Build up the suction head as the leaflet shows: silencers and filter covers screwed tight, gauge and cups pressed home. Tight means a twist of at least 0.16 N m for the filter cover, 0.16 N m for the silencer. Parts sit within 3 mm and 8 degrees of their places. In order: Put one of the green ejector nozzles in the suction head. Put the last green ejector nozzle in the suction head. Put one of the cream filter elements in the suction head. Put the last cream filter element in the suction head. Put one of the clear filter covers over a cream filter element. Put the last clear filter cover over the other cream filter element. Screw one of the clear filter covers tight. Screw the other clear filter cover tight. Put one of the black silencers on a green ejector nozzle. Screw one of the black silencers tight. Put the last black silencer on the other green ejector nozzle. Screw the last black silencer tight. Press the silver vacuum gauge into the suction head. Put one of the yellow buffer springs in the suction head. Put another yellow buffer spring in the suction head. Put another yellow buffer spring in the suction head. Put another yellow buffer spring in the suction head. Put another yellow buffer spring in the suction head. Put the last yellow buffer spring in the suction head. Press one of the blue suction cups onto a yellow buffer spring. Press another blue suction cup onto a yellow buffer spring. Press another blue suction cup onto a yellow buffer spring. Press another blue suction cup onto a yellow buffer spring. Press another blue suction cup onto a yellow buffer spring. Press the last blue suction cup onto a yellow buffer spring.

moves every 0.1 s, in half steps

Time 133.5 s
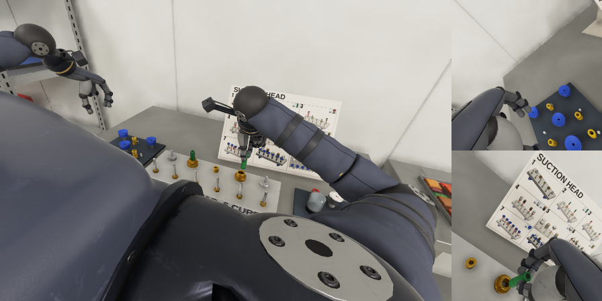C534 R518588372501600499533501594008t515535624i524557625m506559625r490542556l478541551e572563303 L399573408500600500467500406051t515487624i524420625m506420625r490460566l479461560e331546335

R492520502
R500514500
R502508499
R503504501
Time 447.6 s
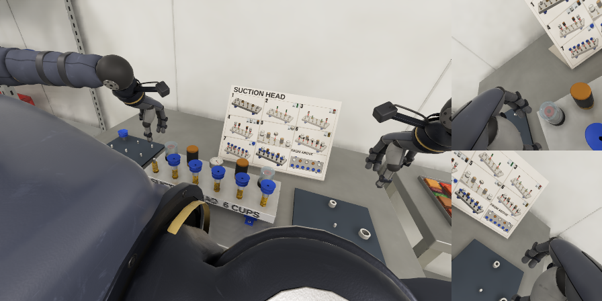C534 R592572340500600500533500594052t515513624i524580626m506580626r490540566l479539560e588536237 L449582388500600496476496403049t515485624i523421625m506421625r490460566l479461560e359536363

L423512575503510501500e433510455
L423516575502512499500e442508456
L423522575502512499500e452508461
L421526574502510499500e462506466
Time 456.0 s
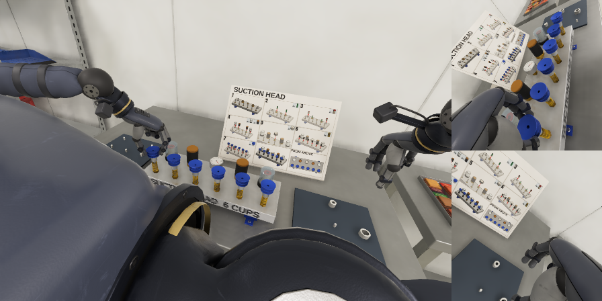C534 R593572340500600500533500594052t515513624i524580626m506580626r490540566l479539560e588536237 L450590375500600499406499465029t515476624i524432625m506431625r490458556l478458551e348540355

L500508500t500481495i498511497m501510497r500499500
L498512501
L497512499
L499512498
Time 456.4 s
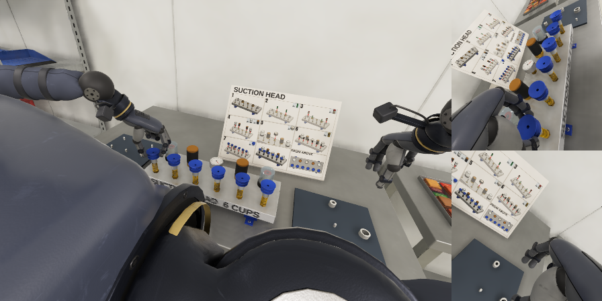C534 R593572340500600500533500594052t515513624i524580626m506580626r490540566l479539560e588536237 L450592375500600499406500465029t514476624i524432625m507431625r490457556l478458551e348541355

L498514501
hold
hold
L498506501
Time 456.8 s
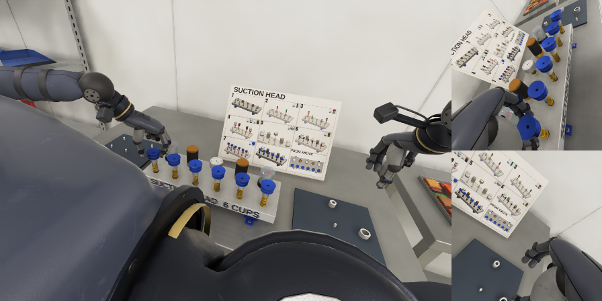C534 R593572340500600500533500594052t515513624i524580626m506580626r490540566l479539560e588536237 L450593375500600500406500465029t514476624i524432625m507431625r490457556l478458551e348542355

L498498501
L498498501
R499498503 L498498501
hold
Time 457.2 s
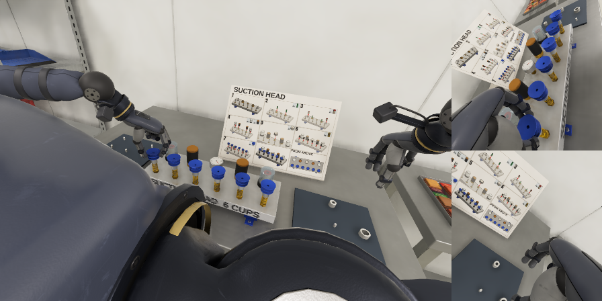C534 R593572340500600500533500594052t515513624i524580626m506580626r490540566l479539560e588536237 L450592375500600499406499465029t514476624i524432625m507431625r490457556l478458551e348541355

Lt502481495
hold
L498498501
Lt502486497i499508498m499507498
Lt500495499i499503499m500503499
Lt500501500i500499500m500499500
Lt500502500i500498500m500498500
Lt500503500i500497500m500497500
L498500501t500504500i500496500m500496500
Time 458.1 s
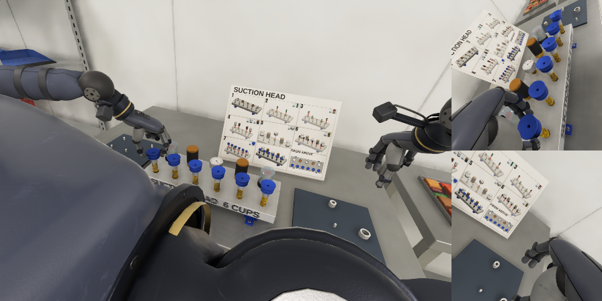C534 R593572340500600500533500594052t515513624i524580626m506580626r490540566l479539560e589536238 L449592375500600499406499465036t515479624i524428625m507428625r490457556l478458551e348541355

R499500498 L500500500t500507500i500492500m500493500r500501502l500501503
Li500494500r500502506
Lr500501504l501502506
Ll500501503
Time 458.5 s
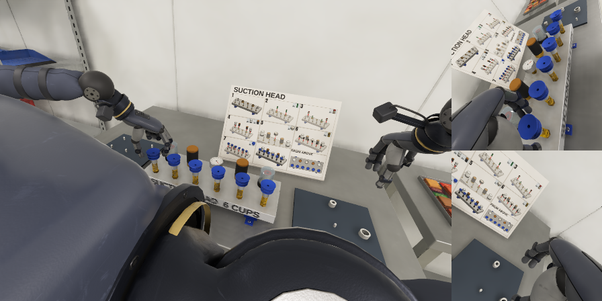C534 R593572340500600500533500594052t515513624i524580626m506580626r490540566l479539560e588536237 L449592375500600499406499465048t514485624i524422625m507422626r490459561l478460554e348541355

Lr500500502
Ll500500502
Lr500500502
L499486498r500500502
L496468499r500500502l501500502
L483444507500496500500r500500502
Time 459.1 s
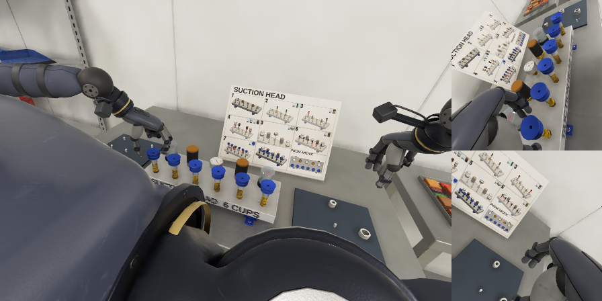C534 R593572340500600500533500594052t515513624i524580626m506580626r490540566l479539560e588536237 L449590375500600499406499465049t515485624i524422625m507421626r490459564l478461558e347540355

L469428514500490500500
L450426520500484500500r500501501
L434430523500480500500r500501501
L428436525500478500500
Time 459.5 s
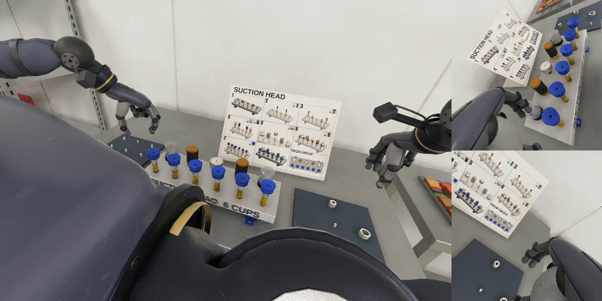C534 R593572340500600500533500594052t515513624i524580626m506580626r490540566l479539560e588536237 L439574379500600500411500455049t515485624i524422625m507421626r490460566l479461559e341536348

L427440528500478500500
L424444531500478500500
L422450532500478500500
L427468528501482502500
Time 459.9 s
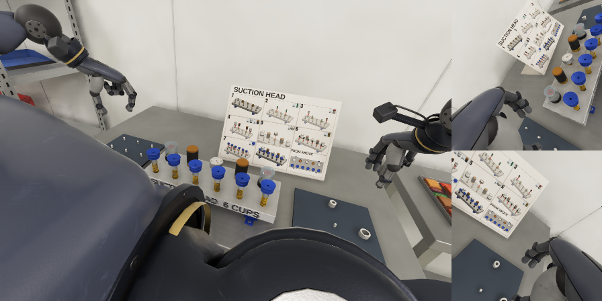C534 R593572340500600500533500594052t515513624i524580626m506580626r490540566l479539560e588536237 L423561386501600500420500440049t515485624i524422625m507421626r490460566l479461559e333534338

L436488523501486502500
L460508513
L483520506500496500500
L497518503
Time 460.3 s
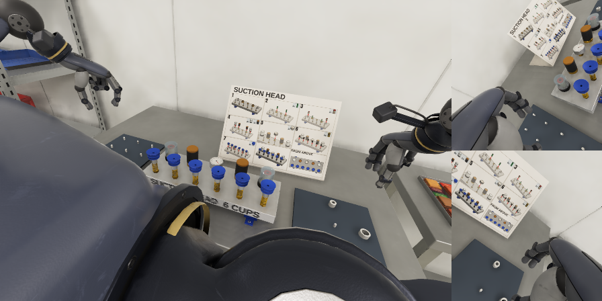C534 R592572340500600500533500594052t515513624i524580626m506580626r490540566l479539560e588536237 L413561389500600500424500435049t515485624i524422625m507421626r490460566l479461559e329535333

hold
hold
hold
hold
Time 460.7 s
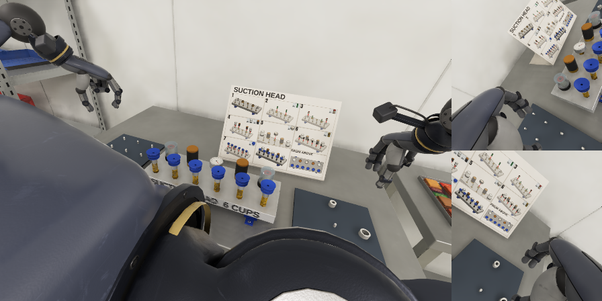C534 R593572340500600500533500594052t515513624i524580626m506580626r490540566l479539560e588536237 L413563389500600500424500435049t515485624i524422625m507421626r490460566l479461559e329535333

hold
hold
hold
hold
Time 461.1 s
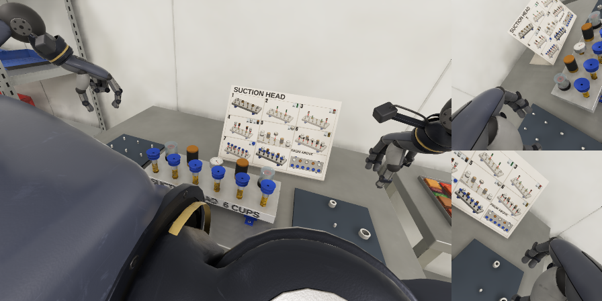C534 R593572340500600500533500594052t515513624i524580626m506580626r490540566l479539560e588536237 L413563389500600500424500435049t515485624i524422625m507421626r490460566l479461559e329535333

done
